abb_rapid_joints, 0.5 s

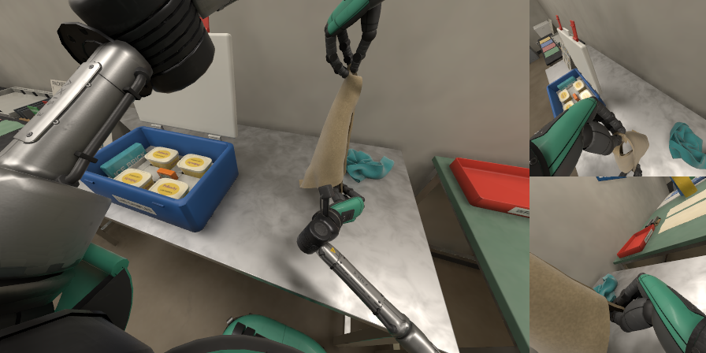R joints 25 16 -58 105 -51 -89 156, 528 -55 925, 93 22 -31, 23 -97 2, 0, tips 15 35 125, 20 49 125, 4 50 127, -12 47 122, -28 49 110. L joints 119 5 -82 62 73 -114 128, 571 8 1236, 25 -25 -94, -30 -94 17, 0, tips 6 -39 123, 20 -49 125, 2 -55 127, -13 -49 122, -27 -49 110. Torso joints 276. Base. Head 20 40. Camera 120 29 1333, 66 26 -71, 34 -94 -3
T_ROB_R: MoveAbsJ [25.2,15.9,-58.0,104.9,-50.5,-88.9,156.3], vmax, fine, tool0;
T_ROB_R: g_MoveTo 0.0;
T_ROB_R: Set_thumb [14.9,35.3,125.2];
T_ROB_R: Set_index [19.7,49.3,125.2];
T_ROB_R: Set_middle [4.1,50.1,126.7];
T_ROB_R: Set_ring [-12.4,46.9,122.0];
T_ROB_R: Set_little [-27.9,49.2,109.6];
T_ROB_L: MoveAbsJ [118.8,5.3,-82.3,62.0,73.2,-113.9,128.1], vmax, fine, tool0;
T_ROB_L: g_MoveTo 0.0;
T_ROB_L: Set_thumb [6.1,-39.4,123.3];
T_ROB_L: Set_index [20.0,-49.5,125.3];
T_ROB_L: Set_middle [2.3,-55.0,127.3];
T_ROB_L: Set_ring [-13.1,-48.9,122.4];
T_ROB_L: Set_little [-27.2,-49.5,109.5];
Set_torso [275.8];
Set_base [0.0,0.0,0.0];
Set_head [20.1,39.9];

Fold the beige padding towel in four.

T_ROB_R: MoveAbsJ [26.5,26.6,-56.9,116.9,-42.3,-85.4,141.5], vmax, fine, tool0;
T_ROB_R: Set_thumb [17.5,59.8,115.4];
T_ROB_R: Set_index [19.4,37.0,120.6];
T_ROB_R: Set_middle [4.6,42.3,122.9];
T_ROB_R: Set_ring [-12.4,46.8,122.0];
T_ROB_L: MoveAbsJ [125.0,18.8,-89.5,79.1,80.7,-103.3,116.7], vmax, fine, tool0;
T_ROB_L: Set_thumb [18.4,-67.6,110.9];
T_ROB_L: Set_index [19.5,-33.5,117.9];
T_ROB_L: Set_middle [4.4,-42.4,120.9];
T_ROB_L: Set_ring [-12.6,-47.4,121.6];
T_ROB_L: Set_little [-27.1,-49.4,109.5];
Set_base [0.0,-0.2,0.0];
